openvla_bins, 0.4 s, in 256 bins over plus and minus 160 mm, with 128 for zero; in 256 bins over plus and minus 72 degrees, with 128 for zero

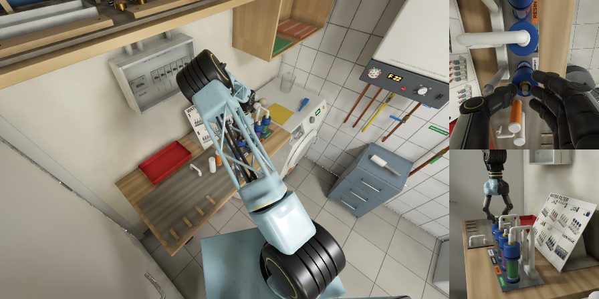R 101 -89 1167, 1 62 78, 65 59 -48, 22, tips 0 -24 176, 30 21 178, 0 21 178, -30 21 178. Camera 1045, 0 -62 -78

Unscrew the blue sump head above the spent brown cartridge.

128 128 128 128 128 128 12 128 133 128 128 123 128 128 124 128 128 122 128
